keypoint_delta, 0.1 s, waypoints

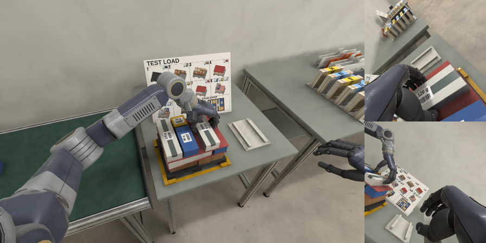R 405 437 263, -37 70 61, -36 -71 60, 21, tips 15 28 124, 21 65 126, 4 64 125, -13 65 122, -27 67 110. L 81 492 430, 0 100 0, -96 0 -30, 57, tips 15 -11 124, 21 -83 125, 4 -83 125, -13 -83 121, -27 -85 109. Base. Camera 642, 0 73 69, 100 0 0

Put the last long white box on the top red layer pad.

R500500501501499499500499499t500500500i500501499m500500500r500500500l500500500 L509498503486494496478505492t500499500i500500500m500500500r500500500l500500500 B500499500
